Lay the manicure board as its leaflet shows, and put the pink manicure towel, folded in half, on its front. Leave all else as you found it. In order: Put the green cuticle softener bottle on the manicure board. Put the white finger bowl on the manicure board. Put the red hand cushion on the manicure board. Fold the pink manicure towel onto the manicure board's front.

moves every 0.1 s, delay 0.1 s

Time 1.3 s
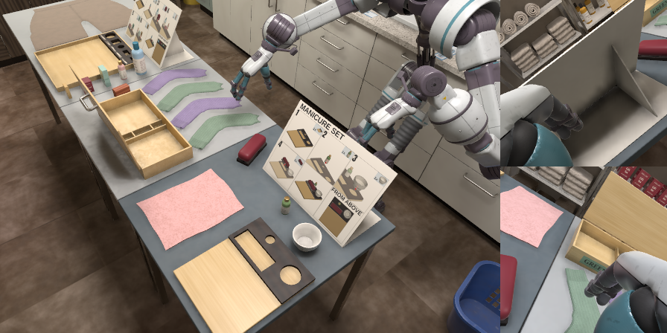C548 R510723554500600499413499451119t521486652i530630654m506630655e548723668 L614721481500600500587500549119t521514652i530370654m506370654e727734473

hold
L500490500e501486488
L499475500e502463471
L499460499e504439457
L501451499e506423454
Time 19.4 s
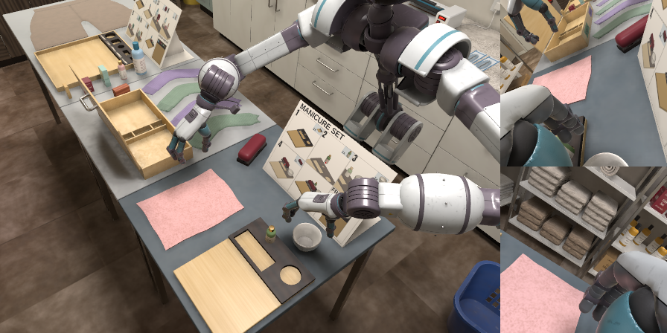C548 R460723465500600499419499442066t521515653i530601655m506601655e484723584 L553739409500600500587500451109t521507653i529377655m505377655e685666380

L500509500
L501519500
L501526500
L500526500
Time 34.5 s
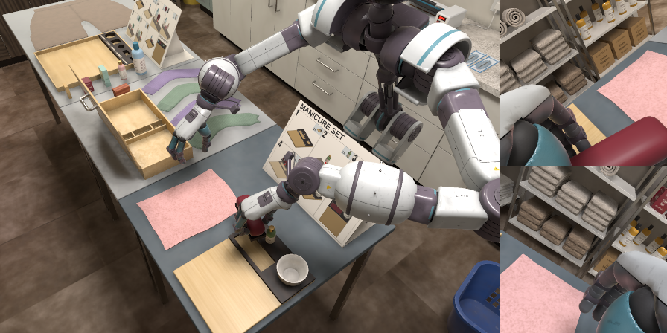C548 R460723465500600499419499442066t521515653i530601655m506601655e485722584 L512736403496599510592500538044t522476653i530412654m506412654e649671374

L514527474499484500500e511509502
L512524486499488500500e506509502
L507514496499493500500
hold
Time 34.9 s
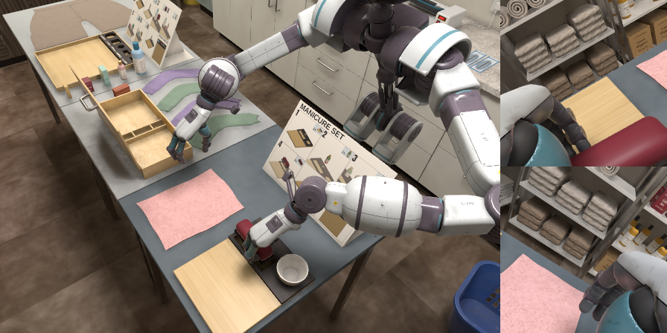C548 R460723465500600499419499442066t521515653i530601655m506601655e485723584 L517747391494599509582500558044t522476653i530412654m506412654e654675374

hold
hold
L499504499500501500500
L499509498501502501500
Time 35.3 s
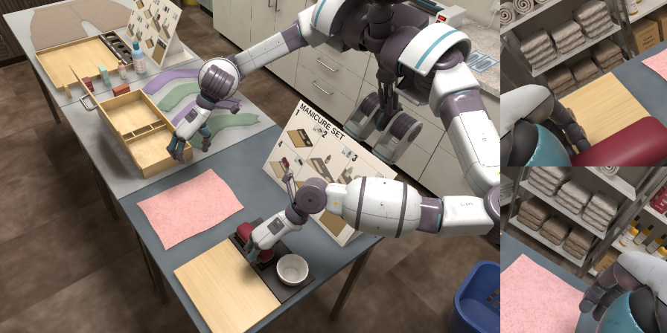C548 R460723465500600499419499442066t521515653i530601655m506601655e485723584 L518748391494600508580500560044t522476653i530412654m506412654e654675374

L499512498
L500510499
L500506500
hold
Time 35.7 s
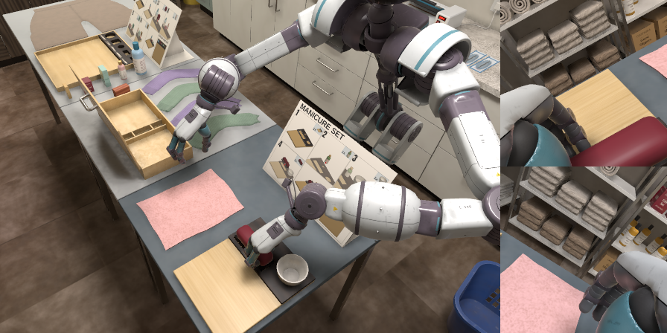C548 R460723465500600499419499442066t521515653i530601655m506601655e485723584 L517752390493599509581500558044t522476653i530412654m506412654e654677375

hold
hold
L500500500t501489498i500506499m500504499
Lt500499500i500501500m500501500
Lt500501500i500499500m500499500
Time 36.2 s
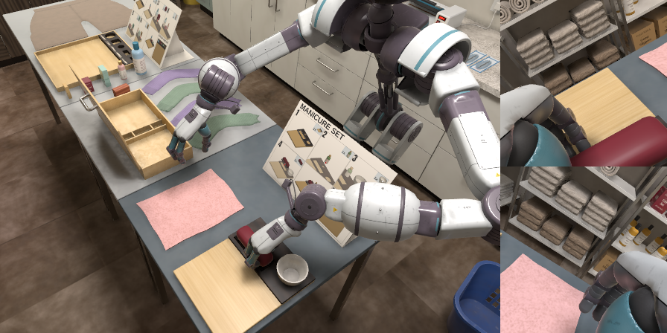C548 R460723465500600499419499442066t521515653i530601655m506601655e485723584 L518753390493599509581500558044t522476653i530412654m506412654e654677375

hold
Lt500499500i500499500m500499500
Lt500499500m500499500
Lt500503500i500495500m500495500
Lt500507499i500490499m500490499
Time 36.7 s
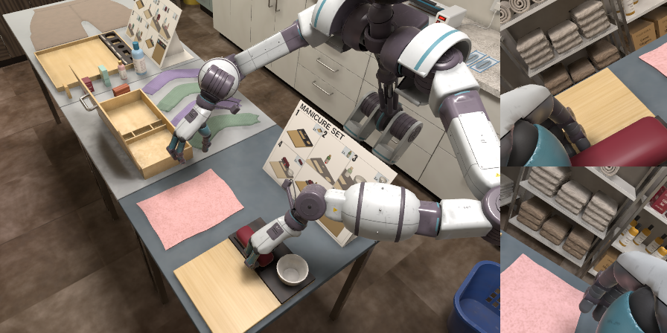C548 R460723465500600499419499442066t521515653i530601655m506601655e485723584 L517753390493599509581500558051t522480654i530409655m506409655e654677375

Lt499507499m500491499
Lt499503500i500495500m500495500
Lt500499500i500499500
hold
Li500501500m500501500
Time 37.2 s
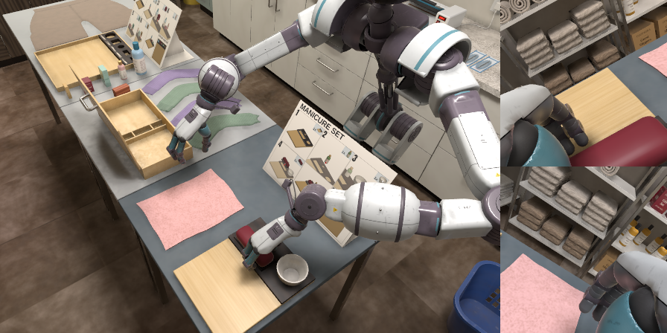C548 R460723465500600499419499442066t521515653i530601655m506601655e485723584 L517753390493599509581500558065t522485653i530400654m506400654e654677375

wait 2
L500490500t500501500i500499500m500499500
R499501500 L499480501
R497506499 L495474503
R493514498 L490478507e489491498
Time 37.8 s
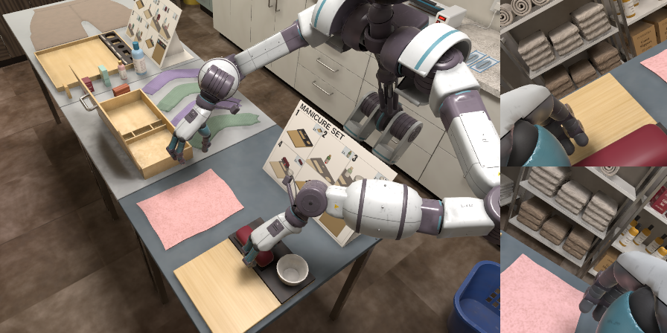C548 R460724465500600499419499442066t521515653i530601655m506601655e485723584 L517748390493599509581501558065t522485653i530399654m506399654e654676375

R487524496500499500500 L478482513
R482532495499499501500 L468487520499500500500
R481535495499499501500 L461494526
R482531495499499501500 L458498529e452505502
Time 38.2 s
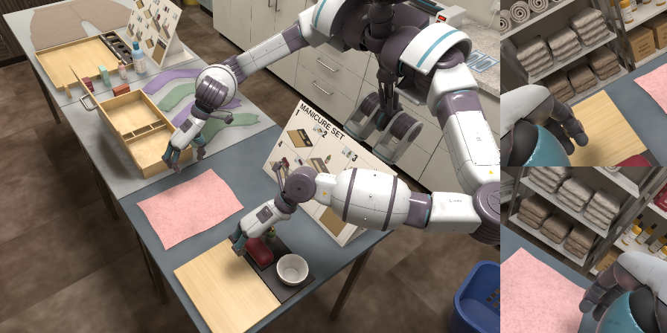C548 R454734463499600499419499441066t521515653i530601655m506601655e486725585 L508741396493599508581501558066t522485653i530399654m506399654e646675374

R486526495499498501500 L457502530499501500500
R489522496 L458505531
R491517497 L459510532498502500500e450511510
R493513497499499501500 L459511532497502499500e449509513
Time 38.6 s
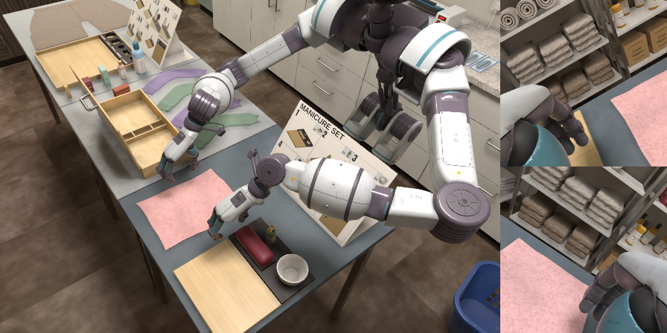C548 R448744462499600499420498440066t521515653i530601655m506601655e489728586 L490742409493599508582501558066t522485653i530399654m506399654e626678376

R494510498 L460513531495503498500e449508515
R495507499500499500500 L462512530495504498500e451507517
R498505499500499500500 L470513525495504498500e461506515
R499501499 L478508518495503499500e471503512
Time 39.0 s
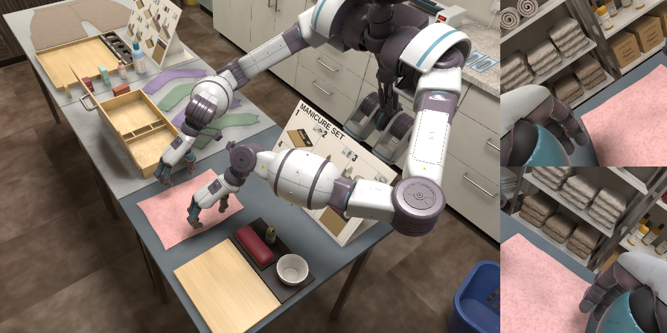C548 R446748461498600499421498438066t521515653i530601655m506601655e489729587 L475748422497600502585501553066t522485653i530399654m506399654e605681383

L489504509497502500500
R500500500
L500500499
hold
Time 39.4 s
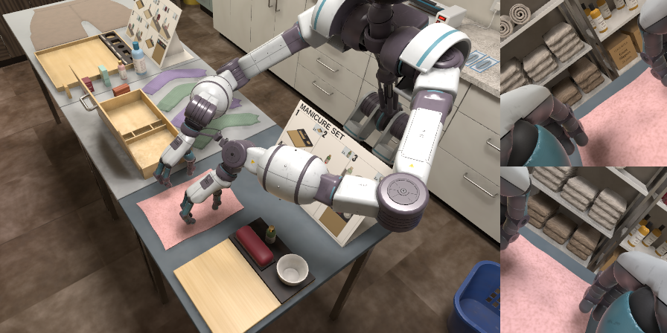C548 R446748461498600498421497438066t521515653i530601655m506601655e489729587 L470749425498600498586503551066t522485653i530399654m506399654e597682386

hold
hold
R500511500 L501511501
R501522500 L502522501
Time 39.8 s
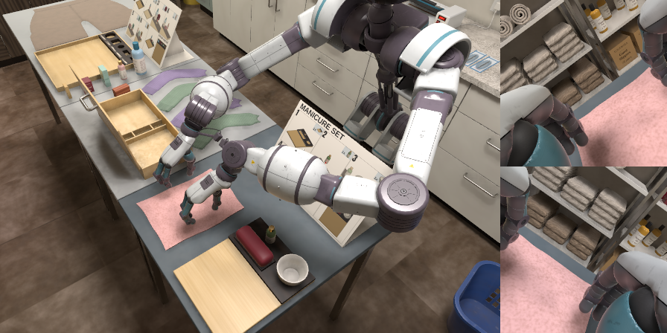C548 R446749461498600498421497438066t521515653i530601655m506601655e489729587 L470749425497600498586503551066t522485653i530399654m506399654e597682386

R501528500 L502529501
R500525500 L500525501e500511503
R500520501 L500520501e499507503
R501514501 L501514501
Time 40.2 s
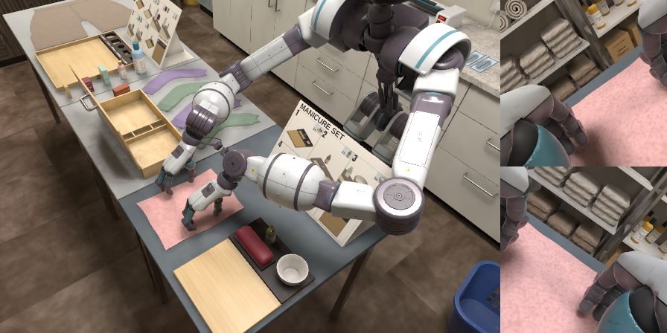C548 R446759461498600499421498438066t521515653i530601655m506601655e492733588 L471760426498600499586503551066t522485653i530399654m506399654e597687387

R501507500 L501507500
R501504500
hold
hold
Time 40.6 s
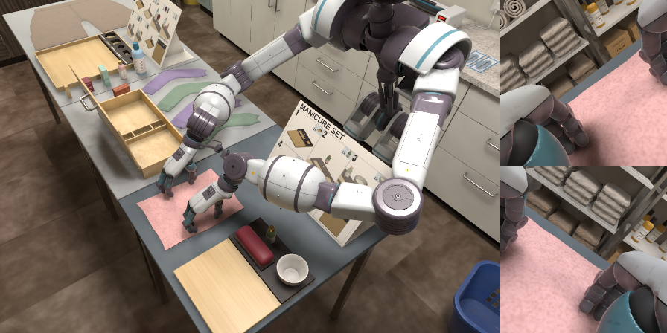C548 R446761461498600498421497438066t521515653i530601655m506602655e493733588 L471762426497600499586503551065t522484653i530399654m506399654e597689388

Rt500502500i500498500m500498500 Lt500498500i500502500m500502500
R500502500t500505500i500495500m500495500 Lt500495500i500505500m500505500
hold
Ri500495500m500495500 L499502499500499500500i500505500m500505500
Rt500505500i500495500m500495500 Lt500495500i500504500m500505500
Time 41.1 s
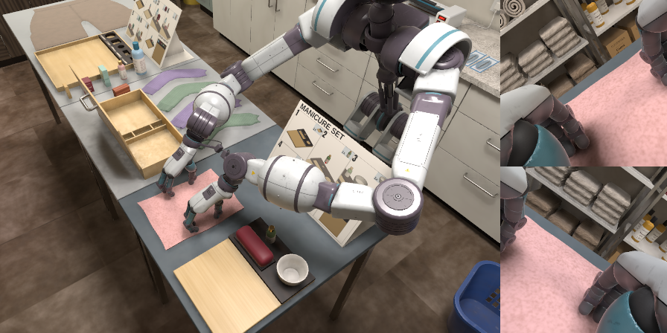C548 R446761461498600499421497438061t521516653i529597655m506598655e493734588 L471762426498600499586503551059t522483653i530404654m506403654e597689388

R500502499500501500500i500494500m500495500 Lt500500501i500505500m500505500
Ri500494500m500495500 Li500504500m500505500
Rt500505500i500494500m500495500 Li500504500m500505500
Rt501505500i500494500m500494500 Li500504500m500505500
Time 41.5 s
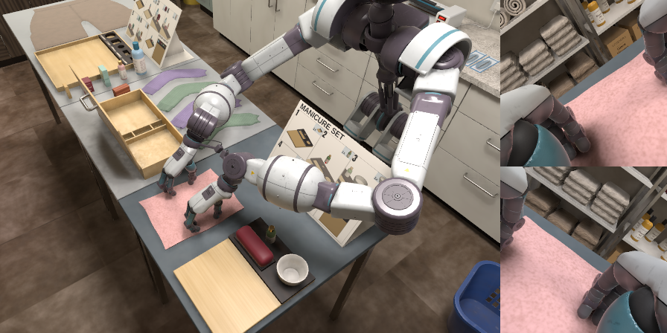C548 R446761461498600499421498439055t521517653i529591655m506594655e493734588 L471762426498600499585502552055t521484654i530409654m506409654e597689388

Rt501506500i500494500m500494500 Li500504500m500505500
Ri500493500m500494500 Li500504500m500505500
Rt501506500i500493500m500494500 Li500504500m500505500
Rt501507500i500493500m500494500 Li500504500m500505500
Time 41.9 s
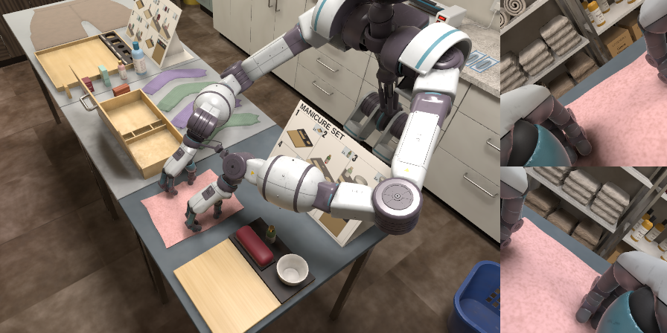C548 R446761461498600499421497439046t521519654i530584655m506588655e493734588 L471762426498600499585502552050t521484654i530414654m506414655e597689388

Ri500492499m500494499 Lt500499499i500504500m500505500
Rt500507499i500492499m500493499 Li500504500m500505499
Rt500508499i500492499m500494499 Li500504501m500506500
Rt500503500i500494500m500495500 Lt500499500i500504500m500505500
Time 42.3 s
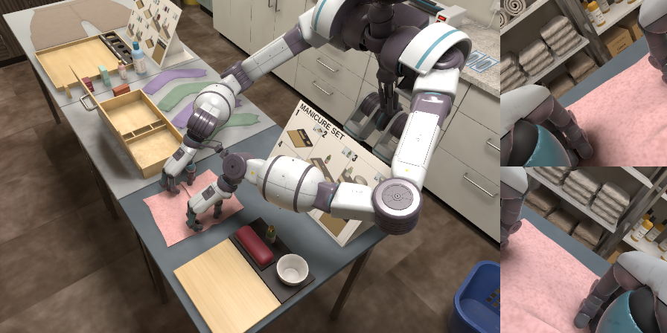C548 R446761461498600499421498439035t521523653i530576655m506581654e493734588 L471762426498600499585502552045t521484653i530419654m506420654e597689388

Ri500494500m500495500 Li500506500m500505500
Ri500494500m500495500 Li500507499m500506499
Ri500493499m500495500 Lm500506499
Ri500492499m500495500 Li500505500m500506500
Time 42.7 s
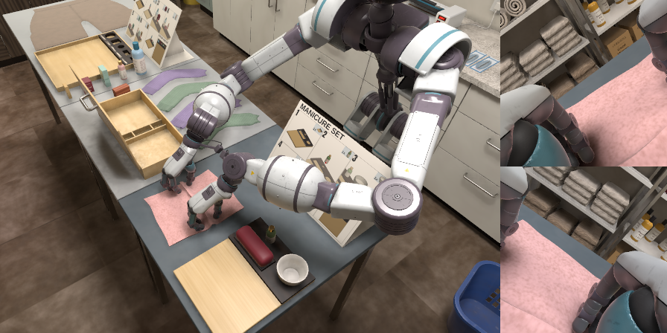C548 R446761461498600498421497439028t521524654i530570655m506575655e493734588 L471762426498600499585503552039t521485653i530425655m506425655e597689388

Ri500493499m500495500 Li500504500m500505500
Ri500494499m500495500 Li500505500m500505500
Ri500495499m500494500 Li500505500m500506499
Rm500494499 Li500505500m500506499
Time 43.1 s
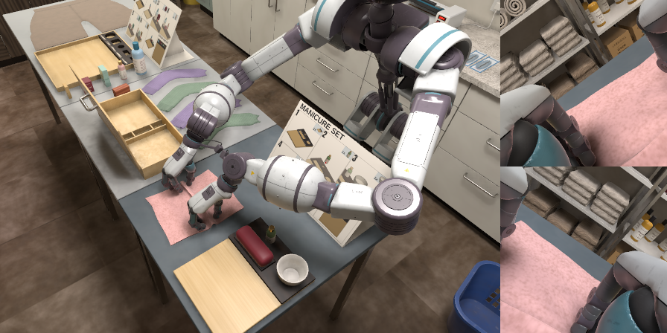C548 R446761461498600498421497439022t521524654i530563655m506570655e493734588 L471762426498600499585503552034t521484653i530430655m506430655e597689388

Rm500493499 Li500506500m500506499
Rm500493500 Li500506500m500506500
Rm500494500 Lt500493500m500503500
Rt501512499i500498499m500499499 Lt500487500i500504499m500502499
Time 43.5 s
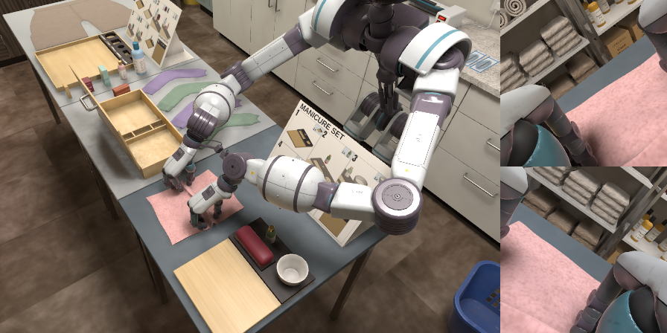C548 R446761461498600498421497439017t521524654i530560654m506564656e493734588 L471762426498600499585503552028t521484653i530436655m506436655e597689388

Rt501516498i500495498m500498497 Lt501483499i500505498m500504498
Rt501517497i500495498m500497497 Lt501483498i500505498m500506498
Rt501512498 Lt501485498i499505498
Lm501504499
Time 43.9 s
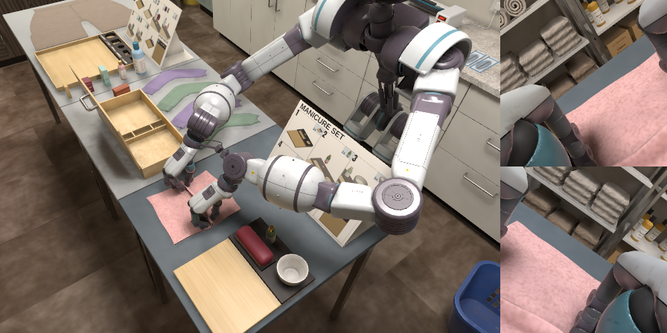C548 R446761461498600499421498439005t521534653i530558653m506561653e493734588 L471762426498600499585503552008t522470653i530444653m505440654e597689388

Lt500492499
Rt501509498m500499500 Lt500492499
Rm500498500
R499500500t501511498i499495499 L499500499t500490498i500503499
R499493499t501514496i499493497m501497499 L499492499t501487498i500505498m500502499
R499484498t501515496 L498483500t501487497
